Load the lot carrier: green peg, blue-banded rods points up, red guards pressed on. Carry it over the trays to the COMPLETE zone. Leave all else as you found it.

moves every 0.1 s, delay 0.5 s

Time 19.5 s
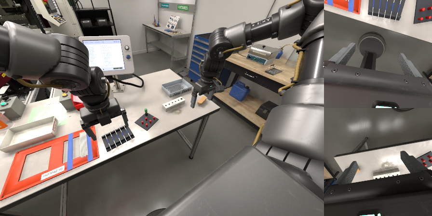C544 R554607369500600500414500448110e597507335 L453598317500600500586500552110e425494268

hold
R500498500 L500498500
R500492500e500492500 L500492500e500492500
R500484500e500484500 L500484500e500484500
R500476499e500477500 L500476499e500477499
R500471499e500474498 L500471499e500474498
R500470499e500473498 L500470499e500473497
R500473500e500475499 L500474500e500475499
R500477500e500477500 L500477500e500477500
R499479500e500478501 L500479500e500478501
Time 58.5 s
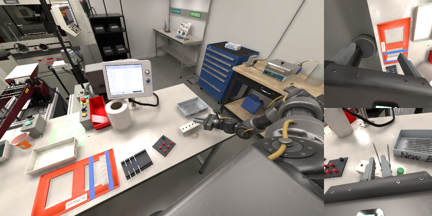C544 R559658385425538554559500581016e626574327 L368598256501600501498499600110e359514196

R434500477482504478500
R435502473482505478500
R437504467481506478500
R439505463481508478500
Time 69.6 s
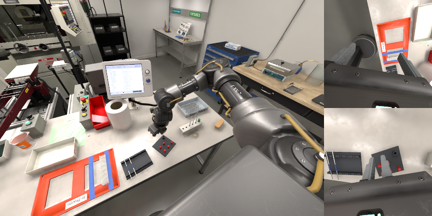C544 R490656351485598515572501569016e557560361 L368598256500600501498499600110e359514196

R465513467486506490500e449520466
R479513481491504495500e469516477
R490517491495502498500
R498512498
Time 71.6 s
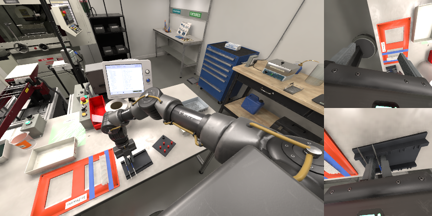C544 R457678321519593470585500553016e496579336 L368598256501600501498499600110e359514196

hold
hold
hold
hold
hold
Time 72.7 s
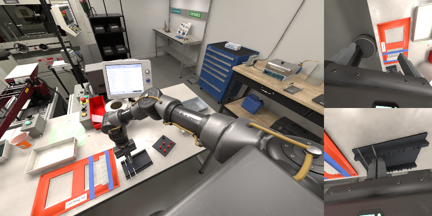C544 R457678321519593470585500553002e495579336 L368598256500600501498499600110e359514196

R551485547520490516500e574477531
R551485548520491517500e580478525
R550484547520491517500e586484519
R551484545520492518500e597494511
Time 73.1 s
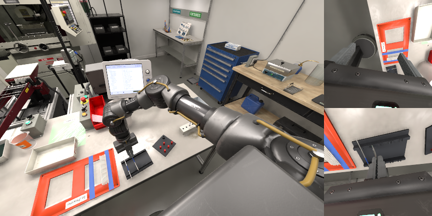C544 R462665326515597479583500556002e505568345 L369598256501600501498499600110e359514197

R552483542520492519500e609503501
R555485540519492521500e623511485
R557485536519493522500
R558483533519494523500
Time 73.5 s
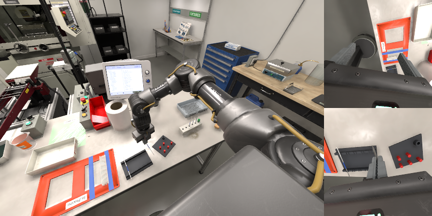C544 R480659344495600505575501566002e533559358 L368599256500600501498499600110e358515196

R559482530520495524500
R560482529520495524500
R559481529520496524500
R555482526519497523500
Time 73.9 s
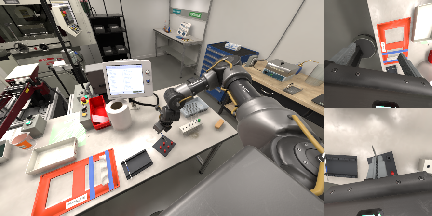C544 R500652360470591528568500574002e573558359 L368598256501600501498499600110e359514196

R546487521516497520500
R536495515513497516500
R523507509508498511500
R513517504505499506500
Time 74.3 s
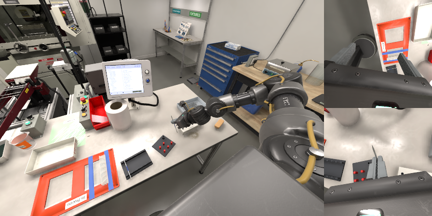C544 R521646372443569544562501578002e616565337 L368598256500600501498499600110e358514196

R504522502
R500521501
R499514501
R500507500
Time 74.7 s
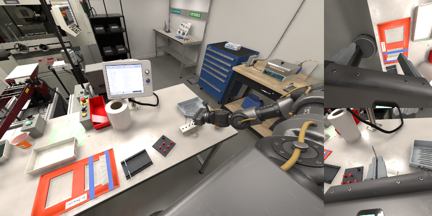C544 R540641380427542554559500581002e630565324 L368598256501600501498499600110e359514196

hold
hold
hold
R499501500
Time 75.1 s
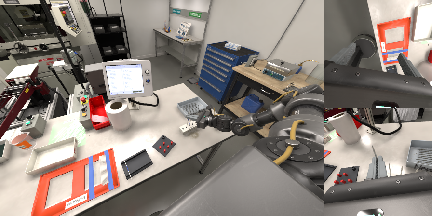C544 R544647382424536555559500581002e626570327 L368598256500600501498499600110e359514196

R499503500
R500505500
R500506500
R500506500
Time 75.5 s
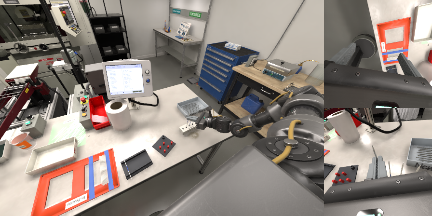C544 R544649382424536555559500581002e625571328 L368598256500600501498499600110e359514196

R500506500
R500506500
R500507499
R500507500
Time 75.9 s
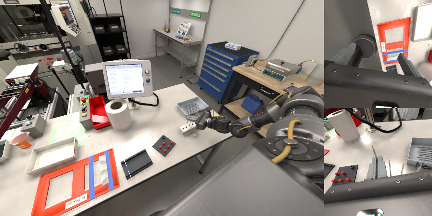C544 R544650382424536555559500581002e625572328 L368598256500600501498499600110e359514196

R500506500
R500506500
R500506499
R500506499
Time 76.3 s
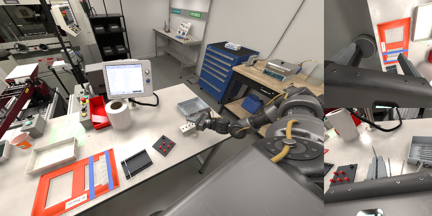C544 R543652382424536555559500581002e624574329 L368598256500600501498499600110e359514196

R500506500
R500506500
R500506500
R500505500
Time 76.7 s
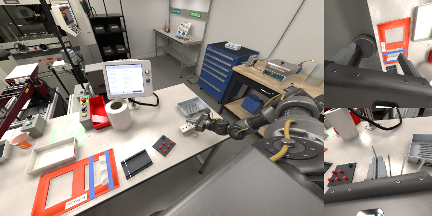C544 R543655382424536555559500581002e623575330 L368598256500600501498499600110e359514196

hold
hold
hold
R500500499500500500514
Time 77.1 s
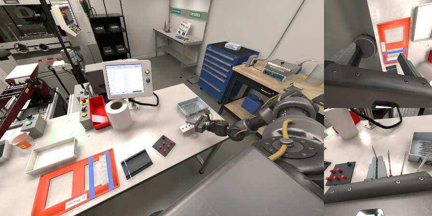C544 R544657382424536555559500581002e622577331 L368598256500600501498499600110e359514196

hold
hold
R500501500
hold
R502499498
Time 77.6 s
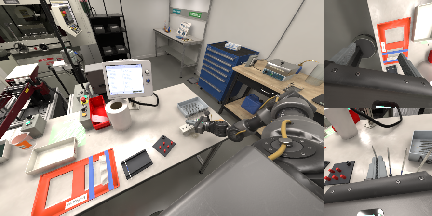C544 R543659382424536555559500581002e621578331 L368598256500600501498499600110e359514196

R510495489499500499500
R515491479497500497500
R493489475492501490500
R462489476487502483500
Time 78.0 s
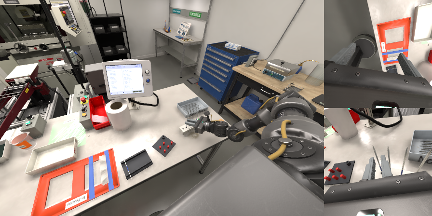C544 R543659382424536555559500581016e621578331 L368598256500600501498499600110e359514196

R437490479484502479500
R432493481483502478500e469492533
R434495482483503479500
R438496481484503479500
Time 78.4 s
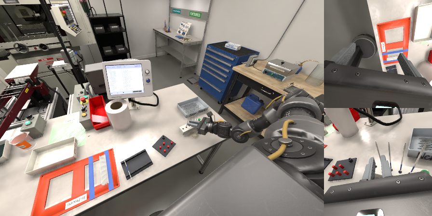C544 R547657377426539554559500581016e624576328 L368598256501600501498499600110e359514196

R440498477484504479500e401483562
R441499474483505479500e379474558
R441502470482507478500e365471546
R442505466481508478500e367476525
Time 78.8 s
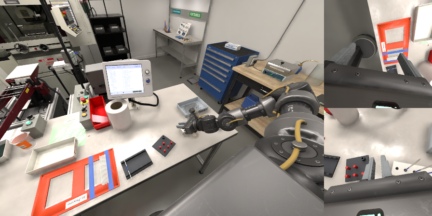C544 R525654369441567545562501579016e621571333 L368598256500600501498499600110e359514197

R443508460481509478500
R443510454480510479500
R445511450479510480500
R447511448479510481500
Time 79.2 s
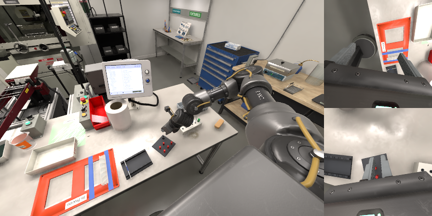C544 R501653360462587531565501576016e588565354 L368598256500600501498499600110e358514196

R448511448479509483500e417515468
R448512448479509484500e421510460
R453511456481508487500e432510459
R460512463484507490500
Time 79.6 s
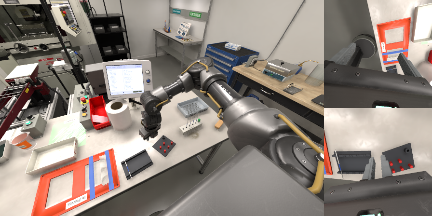C544 R481656345490599511574500567016e542559360 L368599256500600501498499600110e359514197

R475516476490504493500
R488518487495502497500
R496514496498501499500
hold
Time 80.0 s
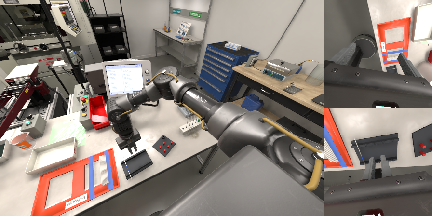C544 R461660325512598483582500558016e509564348 L368598256500600501498499600110e359514196

R500502500
hold
hold
R501511501
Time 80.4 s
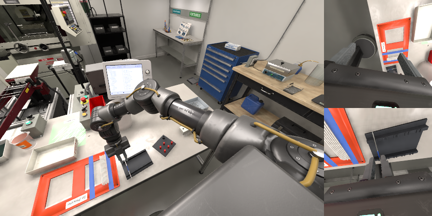C544 R452666317519593470584500554016e492570335 L368598256501600501498499600110e359514197

R502522502
R502528502
R500524501
R499516500
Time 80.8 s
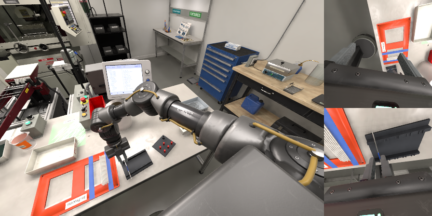C544 R451667317519593470585500553016e491571334 L368598256500600501498499600110e359514196

R500510499
hold
hold
hold
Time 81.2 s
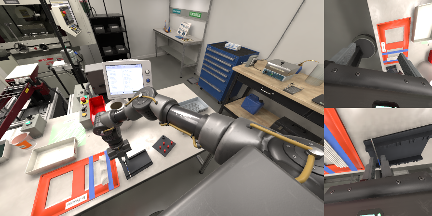C544 R452675317519593470585500553016e491576332 L368598256500600501498499600110e359514196

R500500501500500500484
hold
hold
hold
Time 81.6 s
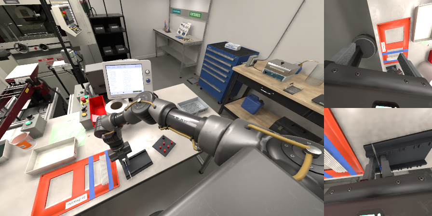C544 R452678317519593470585500553016e490579330 L368598256501600501498499600110e359514197

hold
hold
R501484500
R503469503501499501500
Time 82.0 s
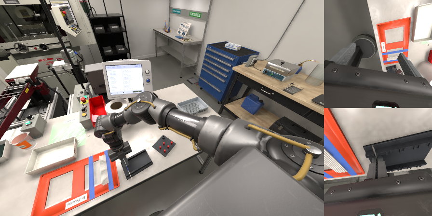C544 R452679317519593470585500553002e490579330 L368598256500600501498499600110e359514196

R514459516507497505500
R528462529512495509500
R541469542517493513500
R548477547519491514500e567467542
R551483548520490516500e570473536
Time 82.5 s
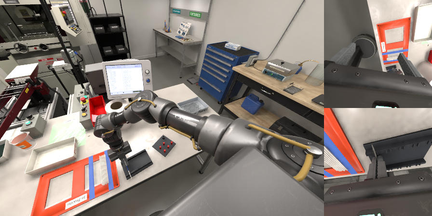C544 R452675317519594470585500553002e490578331 L368598256501600501498499600110e359514196

R550486545520491516500
R549487544520491517500
R551487543520491518500
R552485542519492520500
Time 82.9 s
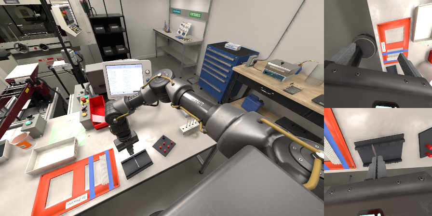C544 R463662329508599488580500559002e506565346 L368598256501600501498499600110e359514196

R554485541519492521500
R556484538519493522500e634519480
R557482536519494523500e637525458
R557482533520495524500e629527441
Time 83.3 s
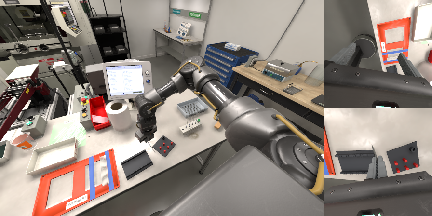C544 R482658347486598514572500569002e534558358 L368600256501600501498499600110e359515197

R557481533520496525500e605521435
R558483530520496525500e578511440
R555484526519497524500
R548489520517497520500
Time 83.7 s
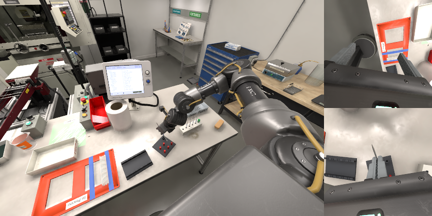C544 R501651361459585534565501576002e577560358 L368599256501600501498499600110e358514196

R537496515513498515500
R523507509508498510500
R513516505505498506500
R505521502
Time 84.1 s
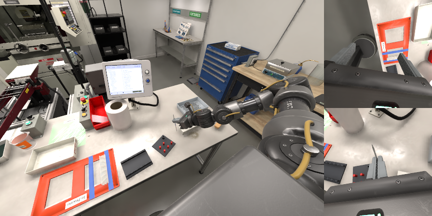C544 R523644373435558549561502580002e617567337 L368598256500600501498499600110e358514197

R501520500501500501500
R499513499
hold
hold
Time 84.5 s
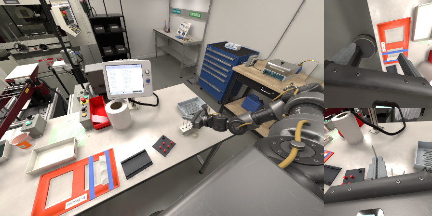C544 R536644378425537554559500581002e626569328 L368598256500600501498499600110e359514196

hold
R500501500
R500503501
R500505501
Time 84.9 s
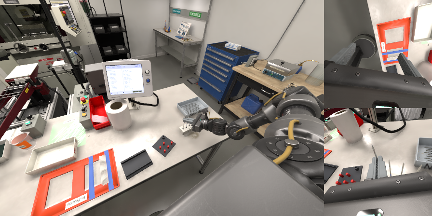C544 R537650378424535555558500581002e623573330 L368598256500600501498499600110e359514196

R500506500
R500506499
R500506499
R500507500
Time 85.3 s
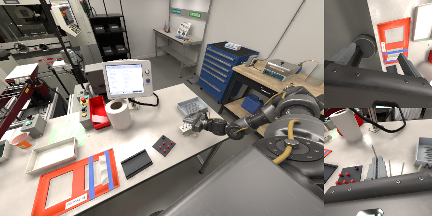C544 R537650378424535555558500581002e623574330 L368598256500600501498499600110e359514196

R500508501
R500507501
R500506500
R500505500
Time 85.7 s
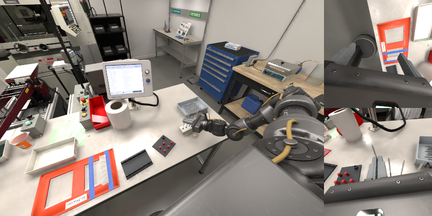C544 R537652378424535555558500581002e622575331 L368598256500600501498499600110e359514197

R500505500
R500506500
R500506500
R500506500
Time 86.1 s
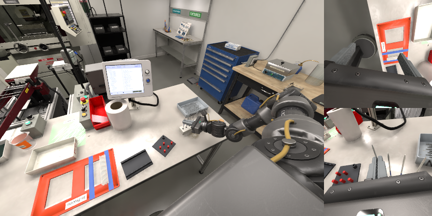C544 R537655378424535555558500581002e621577332 L368598256500600501498499600110e359514196

R500506500
R500505500
hold
hold
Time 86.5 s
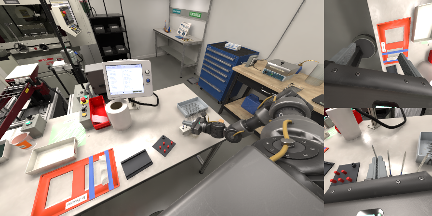C544 R537657378424535555558500581002e619578332 L368598256500600501498499600110e359514196

R500500500500500500514
hold
hold
hold
